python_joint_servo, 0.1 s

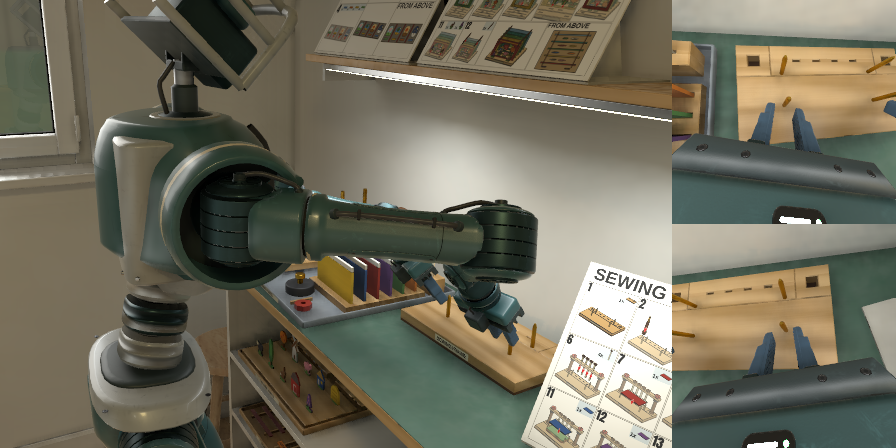R joints 89 30 -115 95 45 -46 75, 577 -92 75, 59 17 -79, 28 -96 0, 26. L joints 57 33 -75 102 30 -73 62, 550 99 81, 60 -8 -79, -14 -99 0, 26. Torso joints 451. Base. Camera -127 -950 615, 37 88 -30, 92 -38 2
right.servo_j([1.548, 0.518, -2.013, 1.658, 0.788, -0.800, 1.310])
right.gripper.move(0.026)
left.servo_j([1.000, 0.573, -1.303, 1.782, 0.529, -1.267, 1.077])
left.gripper.move(0.026)
torso.move(0.451)
base.move(0.000, 0.000, 0.000)

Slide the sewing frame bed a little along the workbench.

right.servo_j([1.547, 0.519, -2.013, 1.659, 0.785, -0.800, 1.311])
left.servo_j([0.992, 0.560, -1.309, 1.762, 0.513, -1.245, 1.070])
